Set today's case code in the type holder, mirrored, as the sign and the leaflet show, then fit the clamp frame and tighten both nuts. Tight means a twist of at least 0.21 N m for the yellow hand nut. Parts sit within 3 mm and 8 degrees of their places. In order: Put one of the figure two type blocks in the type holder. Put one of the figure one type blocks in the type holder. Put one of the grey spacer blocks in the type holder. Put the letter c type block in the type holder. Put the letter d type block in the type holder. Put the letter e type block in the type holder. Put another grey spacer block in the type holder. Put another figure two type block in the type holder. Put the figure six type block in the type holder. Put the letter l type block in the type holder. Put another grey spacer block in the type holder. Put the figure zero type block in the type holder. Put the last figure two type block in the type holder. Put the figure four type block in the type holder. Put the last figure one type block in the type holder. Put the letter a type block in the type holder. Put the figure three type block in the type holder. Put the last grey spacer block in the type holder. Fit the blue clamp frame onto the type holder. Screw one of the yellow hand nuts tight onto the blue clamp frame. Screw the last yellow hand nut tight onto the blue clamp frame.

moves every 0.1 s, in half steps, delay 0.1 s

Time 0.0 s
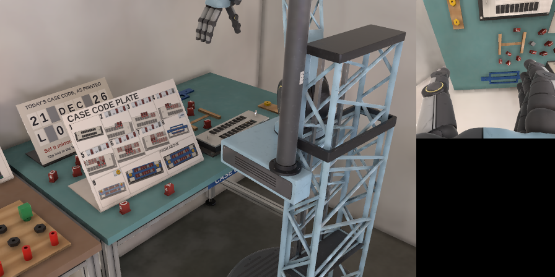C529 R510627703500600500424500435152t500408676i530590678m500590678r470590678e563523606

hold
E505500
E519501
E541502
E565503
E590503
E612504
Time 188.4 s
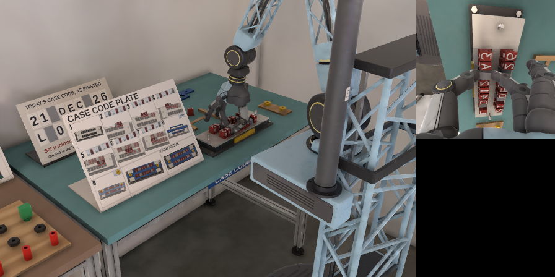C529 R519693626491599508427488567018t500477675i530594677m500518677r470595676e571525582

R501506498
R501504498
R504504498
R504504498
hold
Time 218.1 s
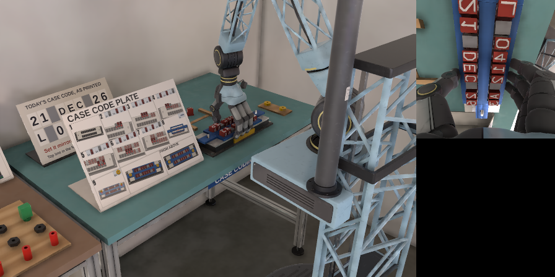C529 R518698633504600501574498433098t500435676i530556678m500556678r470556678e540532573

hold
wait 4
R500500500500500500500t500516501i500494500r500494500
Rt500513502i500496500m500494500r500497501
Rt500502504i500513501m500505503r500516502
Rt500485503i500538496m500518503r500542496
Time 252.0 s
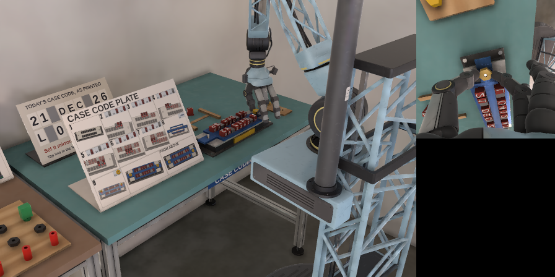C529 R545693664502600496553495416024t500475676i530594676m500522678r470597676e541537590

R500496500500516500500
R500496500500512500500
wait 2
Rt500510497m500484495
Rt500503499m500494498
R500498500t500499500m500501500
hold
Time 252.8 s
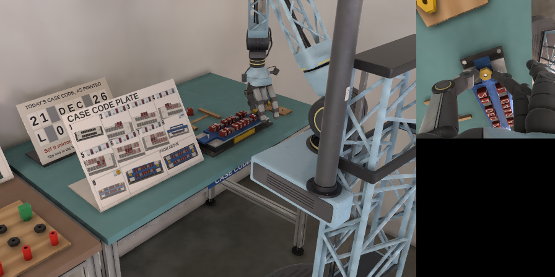C529 R545693664502600496545495411024t500475676i530594676m500522678r470597676e540538590

Rt500499500
Rm500500499
Rt500497500i500502499m500503500r500502499
Rt500493500i500511495m500508500r500510494
Rt500492500i500516491m500508500r500516490
Rt500495500i500521488m500505500r500520487
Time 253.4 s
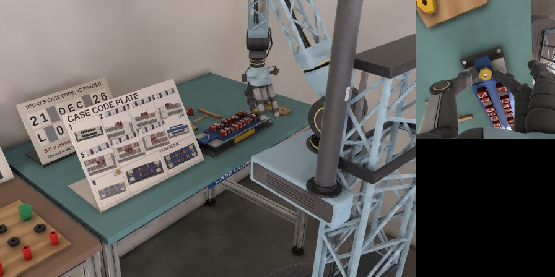C529 R545693664502600496544495411036t500469676i530600674m500529678r470602673e540538590

Rt500498500i500519487r500516489
Ri500515490r500512491
R500496500t500501500i500509493m500499500r500508493
R502482501500498500500i500505496
R506468509502494501500
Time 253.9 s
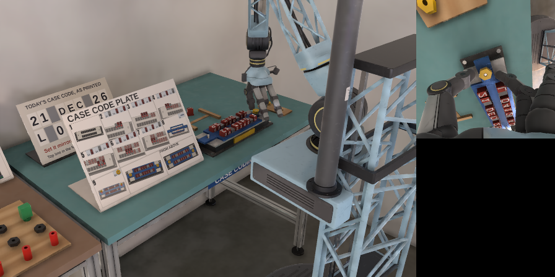C529 R545692664502600496545495411042t500466676i530624658m500532678r470623658e540538590

R517474540502474501500r500501499
R528490571502454501500
R535508589502444501500
R538516589502440501500
R539520592502440504500
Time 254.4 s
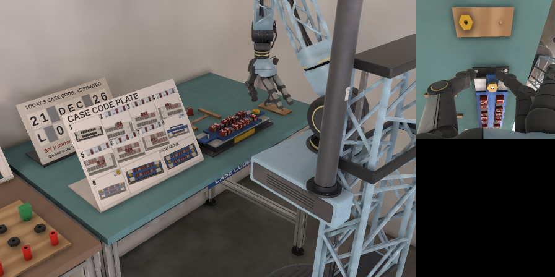C529 R551689677502600498569497428041t500467676i530625657m500531678r470625657e545538597

R539522594502440504500
R536518585502448504500
R524514566502458504500
R515510543503470502500
R510506525503482502500
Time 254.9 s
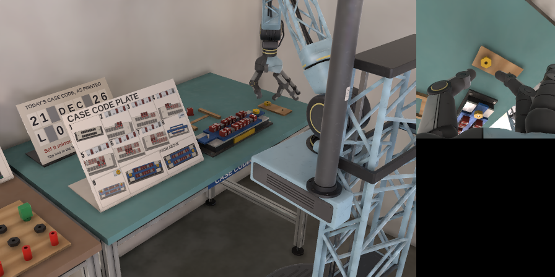C529 R560694701500600499597499474041t500467676i530625657m500531678r470625657e553546616

R506502513502492501500
hold
hold
hold
hold
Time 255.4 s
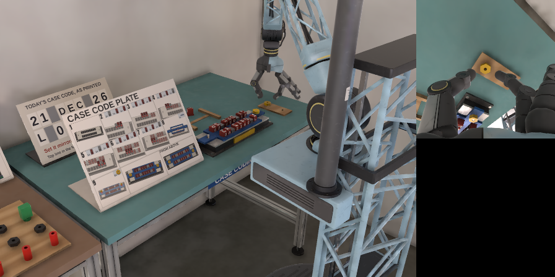C529 R561695704500600499598500480041t500467676i530625657m500531678r470625657e554548619

hold
hold
R499520497500502500500
R499540497500504500500
R500540500
R502524501t500502500m500498500
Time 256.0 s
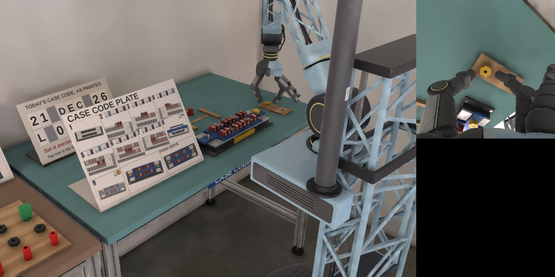C529 R561700704500600499598500478041t500467676i530625657m500531678r470625657e554550621

R502510501t500506500m500494500
R500506500t500509500m500491500
Rt500501500m500498500
Rt500507498i500498502m500490497r500497503
Rt500513496i500494505m500482494r500493506
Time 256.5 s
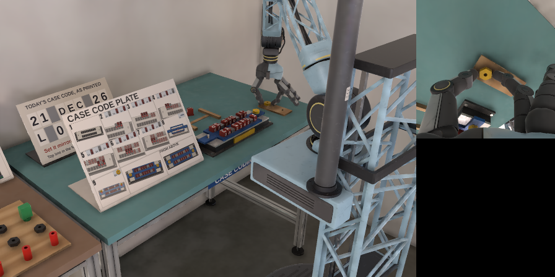C529 R561702704500600500598500478030t500471676i530625657m500525678r470625657e553551622

Rt500517494i500493506m500476491r500493506
Rt500515495i500492506m500480492r500492506
Ri500492506r500492506
R500500500i500492506r500492506
R500496500i500492505r500492505
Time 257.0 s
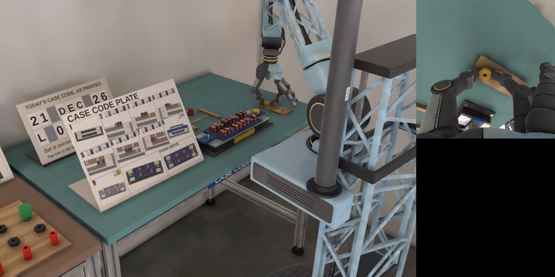C529 R561702704499600500598501478023t500474675i530614665m500521676r470614665e554551622

R500492500i500492505r500492505
R500486500i500492505r500492505
R501480498i500492505r500492505
R496468495i500492504r500492505
R490458489
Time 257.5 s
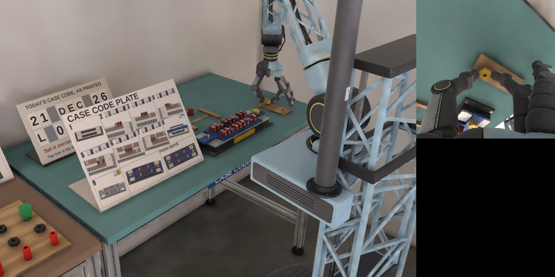C529 R561699704500600500598500478023t500474675i530603673m500521676r470602673e554550621

R477456469500498500500
R461460446i500496502r500499500
R450468427500496500500
R442478420
R437488414498496499500r500498500
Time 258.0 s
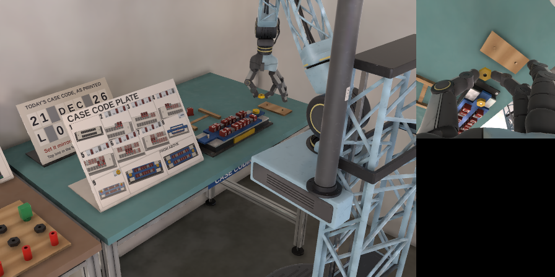C529 R553689693499600500598501480023t500474675i530596676m500521676r470598675e553541608

R435492408498496499500
R437494407498496499500r500497501
R438494408498496499500
R435494408498496499500
R435490408499496502500e508478443
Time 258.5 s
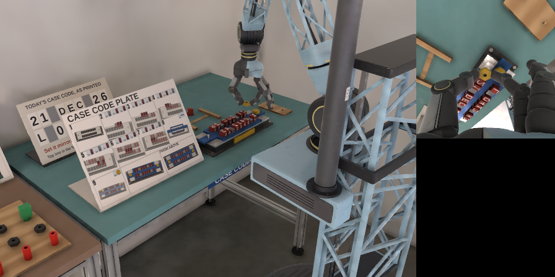C529 R536687668500600500599500483023t500474675i530595676m500521676r470595676e550533590

R437490409499496502500e510478447
R440490412498496499500e506482449
R436492411498496499500e504486450
R434490410499496502500
R434490410499496502500
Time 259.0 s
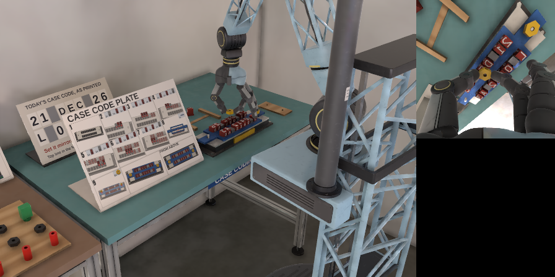C529 R517684641500600500599500487023t500474675i530595676m500521676r470595676e552528574

R433492412497496501500
R437500414498496499500
R445506419500496500500
R456516436499496502500
R469524456
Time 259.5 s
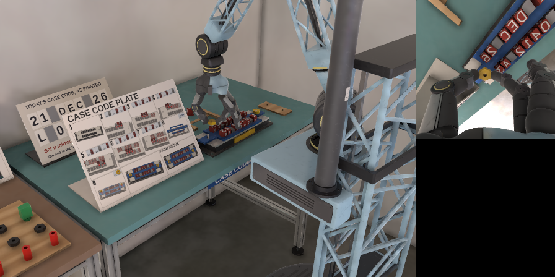C529 R500684617500600501600500491023t500474675i530595676m500521676r470595676e551526563

R485526479
R497520491
R501510498
hold
hold
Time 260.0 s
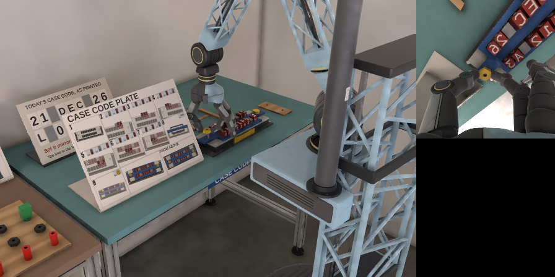C529 R497689613500600500600500491023t500474675i530595676m500521676r470595676e546528562

hold
hold
R500500500
hold
R500502500
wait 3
R503500499
R506502499
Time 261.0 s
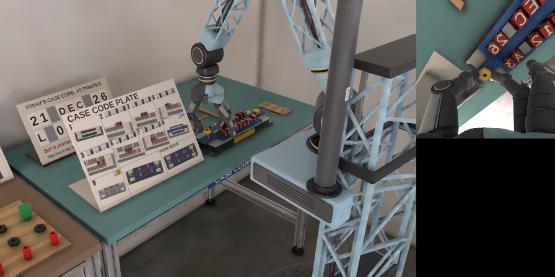C529 R497689613500600500600500491023t500474675i530595676m500521676r470595676e546528563

R506504499
hold
R500502500
R500506500
R500508500
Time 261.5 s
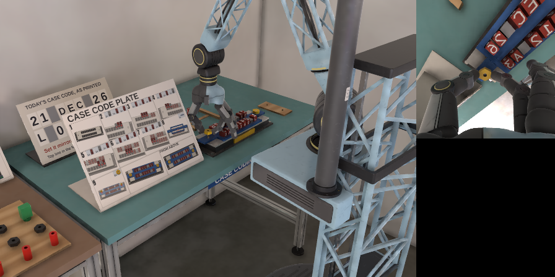C529 R498690613500600500600500491023t500474675i530595676m500521676r470595676e546528563

R502508501
R502508501
R500508500
R500506500
R500498500
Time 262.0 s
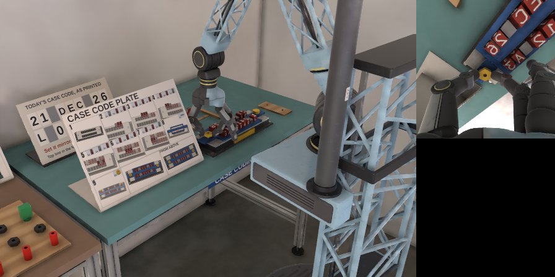C529 R498692613500600500600500491023t500475675i530595676m500521676r470595676e544529564

R501496503
hold
hold
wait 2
R499498502500522500500
R499500502500542500500
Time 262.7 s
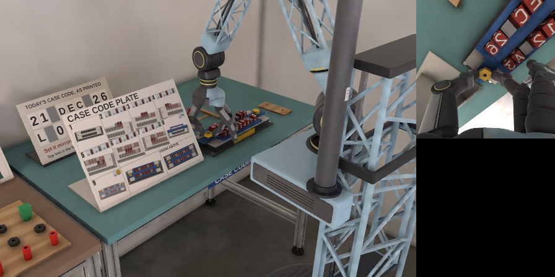C529 R498692613500600500599500489023t500475675i530595676m500521677r470595676e545529564

R501500503500550500500
R501500503500548500500
R504502500500530500500
R507500500
R507500500
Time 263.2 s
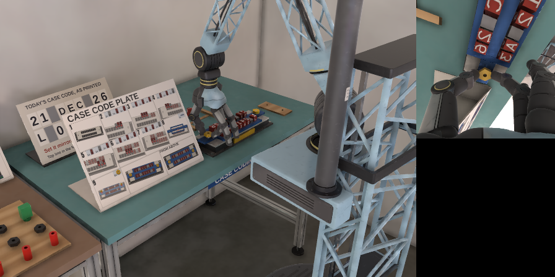C529 R498692612499600500589500455023t500474675i530595676m500521676r470595676e542529561

hold
hold
R500500500500500500500
hold
hold
hold
R500500500
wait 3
Rt500510497m500486495
Rt500503499m500496499
Rt500499500m500501500
hold
R499500497t500499500
R491500485m500500499
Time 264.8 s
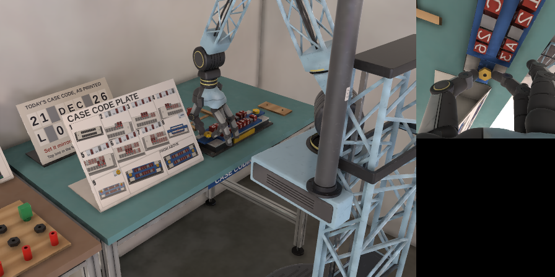C529 R498692612499600500589501455027t500473675i530595676m500522677r470595676e543529561

R487500475i500530481m500501501r500530481
R497500479t500503500i500527483m500496500r500527484
R514498497t500506499i500515490m500491498r500515491e511496505
R530498531t500509498i500494504m500487496r500497502e512498522
R532500557t500500501i500506495m500502501r500505495e504502531
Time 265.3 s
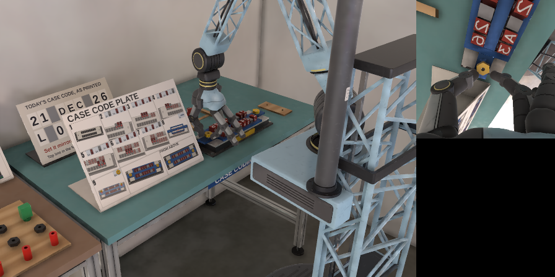C529 R498692609499600500589501455022t500472676i530617663m500518676r470618663e544528559

R511502553i500509493m500508503r500509493e490510527
R482502524t500503500m500509503e481512511
R462502478501500498500i500504496m500505501e483506486
R468502446e491500473
R494498451
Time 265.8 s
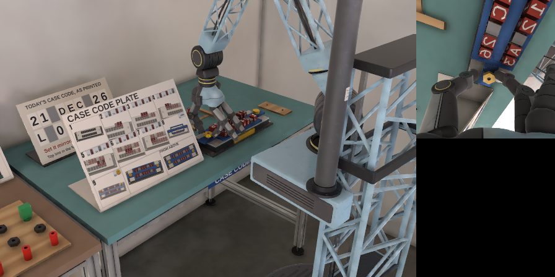C529 R497692614500600500589500455034t500473676i530624658m500530679r470625657e541530563

R520498477m500493499
R536498521m500497500
R533500552m500499500
R509502549
R480500520t500505499
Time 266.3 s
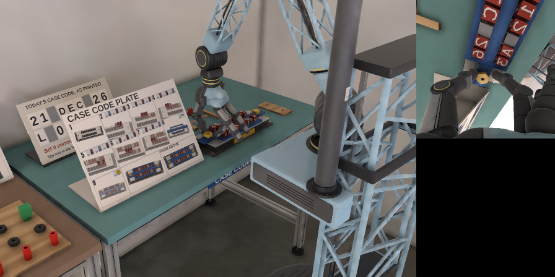C529 R501692614500600500589500455031t500470677i530624657m500524678r470625657e544529562

R461500475t500502499
R469502444
R495500449
R523500479t500499500m500494498
R539498525m500498499
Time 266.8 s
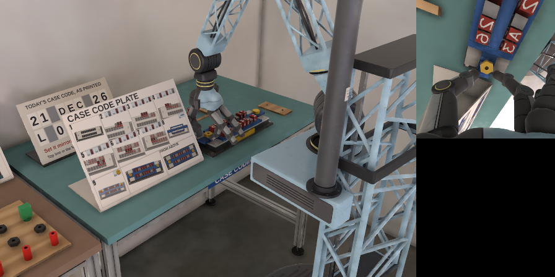C529 R496692609500600500589500455029t500474676i530624657m500526679r470625657e542529559

R532500554
R509504549t500505499
R481502521t500506499
R463498476t500503499
R470500447t500501500
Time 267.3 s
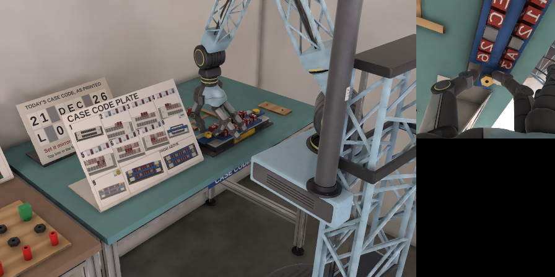C529 R498692616500600500589500455029t500473676i530624657m500525678r470625657e542530563

R494500451
R520500480
R536500526
R532500554
R506502549
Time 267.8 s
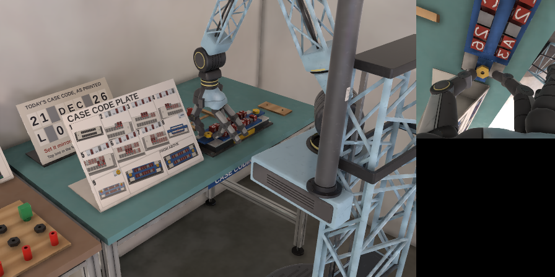C529 R499692611499600500589501455032t500469677i530624657m500525678r470625657e544528560

R479498522t500505498
R462498478t500502499
R469502449
R494500451
R521500478m500493499
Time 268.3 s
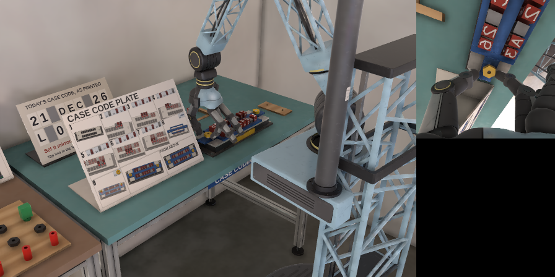C529 R495692610500600500589500455031t500474676i530624657m500528679r470625657e541530560

R538500522
R532500549m500499500
R508502546m500501500
R480502520t500505499m500501500
R462500478t500502500
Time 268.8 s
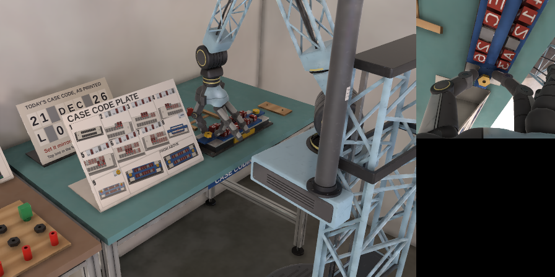C529 R500692617500600500589500455028t500472676i530625657m500524678r470625657e543529563

R470500447
R494498451m500495499
R521500478m500493499
R537498524m500498500
R532496554
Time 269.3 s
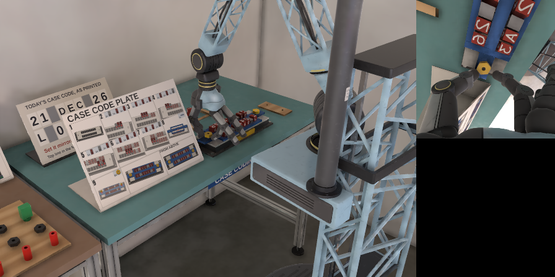C529 R498692609500600500589500455029t500472676i530625657m500524678r470625657e543529559

R508500550
R480502520t500505499
R461502475t500502499e488504492
R467502448
R493498452
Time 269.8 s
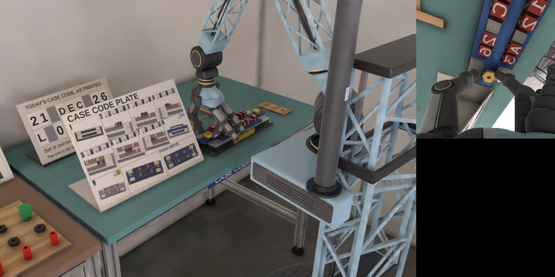C529 R497692615500600500589500455033t500473676i530625657m500530679r470625657e541530562

R520500477t500499500m500493498
R538498522m500497499
R533496552m500499500
R509502549
R481504521t500505499
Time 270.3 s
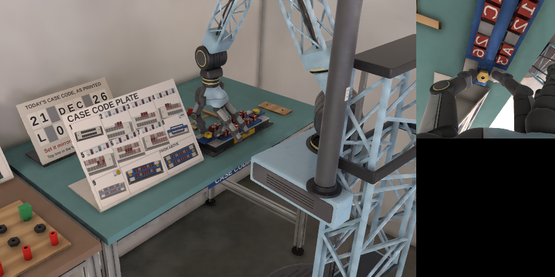C529 R500692614500600500589500455031t500469677i530625657m500524678r470625657e544528562

R465502477t500502500
R472502448
R495500452
R522500481m500494498
R538498527m500498499
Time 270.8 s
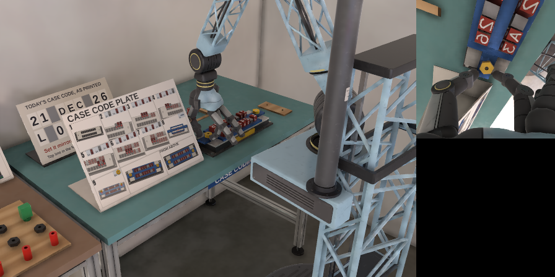C529 R497693608500600500589500455029t500473676i530625657m500525679r470625657e542529560

R532500554
R509502549m500501500
R480500520t500505498
R463500476t500502499
R468502446
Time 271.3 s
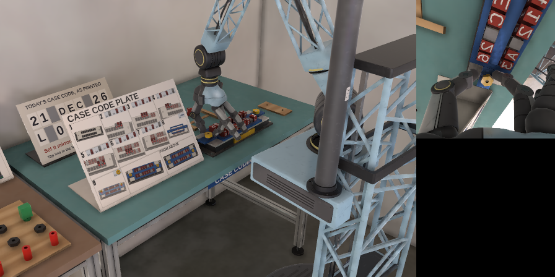C529 R499692617500600500589500455029t500473676i530625657m500524678r470625657e542530564

R494500451
R521500478m500494499
R537500524
R535498553m500499500
R525500542
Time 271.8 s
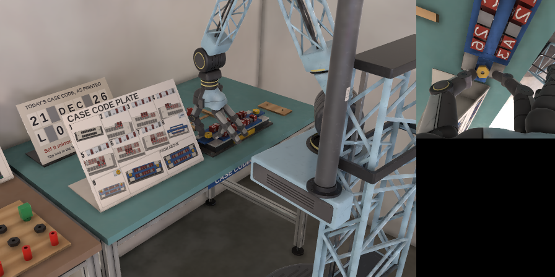C529 R500693612500600500589501455033t500468677i530625657m500524678r470625657e543529560

Rt500506499
Rt500502500
hold
R498500503
R483498508
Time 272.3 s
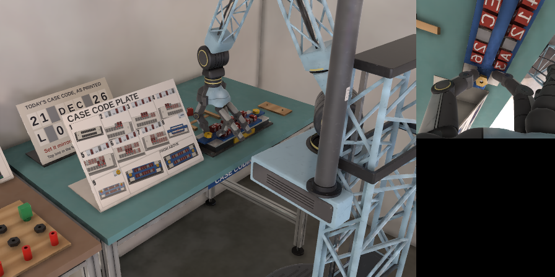C529 R502693616500600500589500455028t500473676i530625657m500524678r470625657e544529563

R468500505
R460502477
R469502449
R494500451
R522500476m500492498
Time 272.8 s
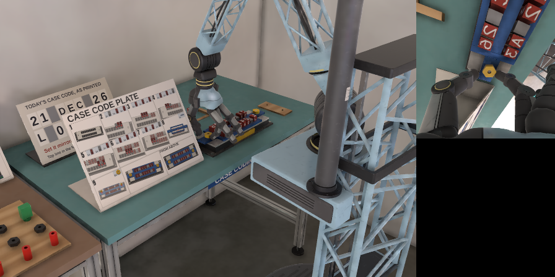C529 R495693610500600500589500455032t500473676i530625657m500528679r470625657e540530560

R538498522m500497499
R533496552m500499500
R509500549
R481500521t500505499
R463500476t500502499
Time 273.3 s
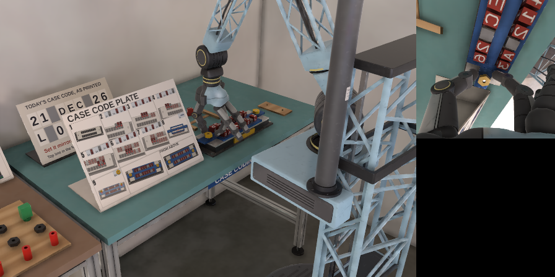C529 R500692617500600500589500455029t500472676i530625657m500524678r470625657e543529563

R469498449
R494498451
R521500478m500494498
R537502524m500498499
R532502554
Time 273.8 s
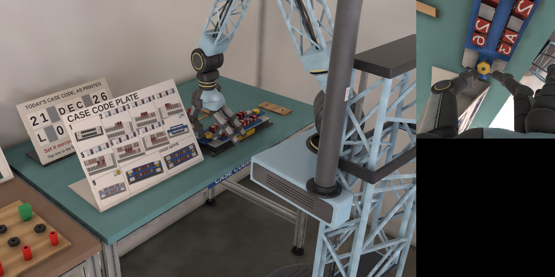C529 R498692609500600500589500455029t500472676i530625657m500524678r470625657e543529559

R509504549
R480502520t500505499
R463498476t500502500
R470500450
R495500452
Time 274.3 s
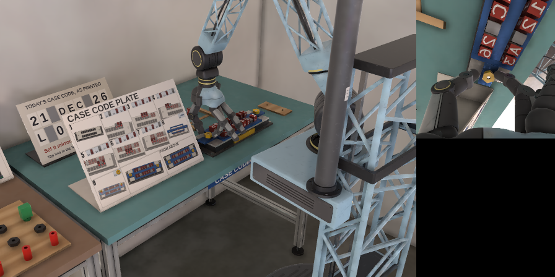C529 R496692613500600500589500455033t500474676i530625657m500530679r470625657e541530562

R521500478t500499500m500494499
R535498523
R531496551m500499500
R506500549t500505499e493506529
R477502521t500505499m500501500
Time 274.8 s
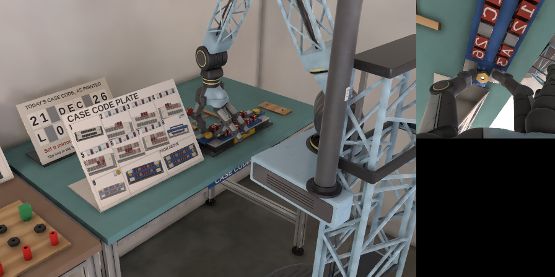C529 R501692616500600500589500455030t500471676i530625657m500524678r470625657e543529561

R463500476t500502500
R470500443
R495498449m500495499
R521500478m500493499
R537500524m500498500
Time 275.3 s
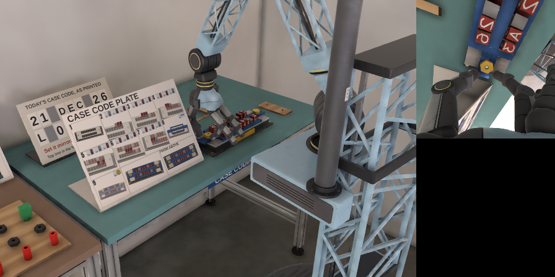C529 R496692608500600500589500455029t500473676i530625657m500526678r470625657e542529559

R533500552
R509502549
R481502521t500505499
R463500476t500502499
R467502448
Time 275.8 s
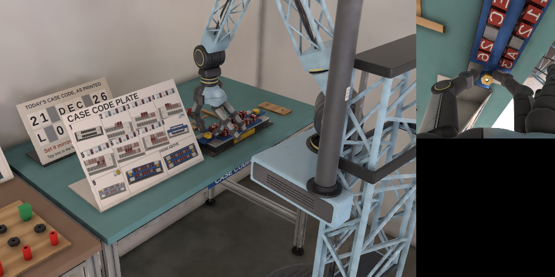C529 R499692617500600500589500455028t500473676i530625657m500524678r470625657e542530563

R494500451
R522500481m500494498
R538500527m500498499
R531500556m500499500
R507502552
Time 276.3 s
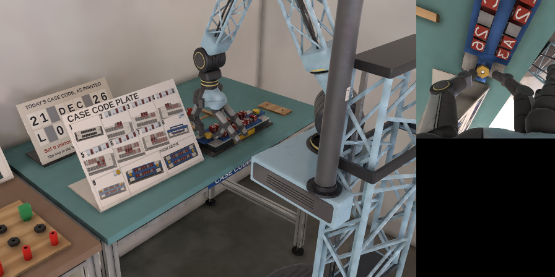C529 R499692611499600500589501455031t500470676i530625657m500524678r470625657e543529560

R480500523t500504499
R465500477t500502500
R470502447t500501500
R492500450
R520500477m500493498
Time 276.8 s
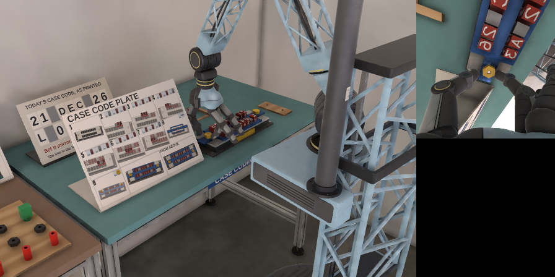C529 R495693610500600500589500455031t500474676i530625657m500528679r470625657e540530561

R538500522m500497499
R533502552m500499500
R507504548m500501500
R480502520t500504499
R463500476
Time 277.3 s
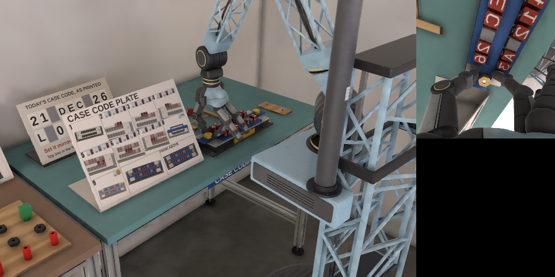C529 R500693617500600500589500455028t500472676i530625657m500524678r470625657e542530563

R468500446
R493500448m500495500
R521500475m500493499
R537496524m500497500
R531496556m500499500
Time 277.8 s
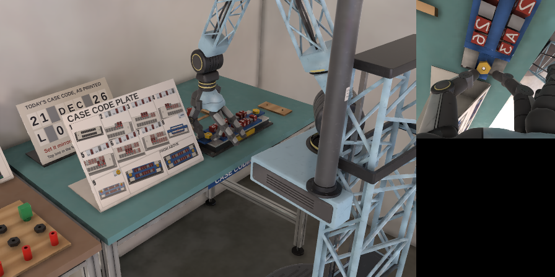C529 R497693608500600500589500455028t500473676i530625657m500525678r470625657e542529559

R507500552
R479500522m500501500
R463498476
R471498446
R495498449m500494499
